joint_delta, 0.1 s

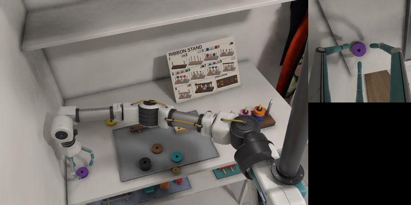R joints 87 37 -62 42 -112 98 40, 735 -369 40, -1 0 -100, -79 62 1, 76, tips 0 -44 199, 39 22 199, -39 22 199. Torso joints 255. Base. Camera 421 380 1133, -5 -71 -70, -99 14 -7

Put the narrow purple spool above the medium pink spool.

R500498499498497495500501t500500500i500500500m500500500 B500500500
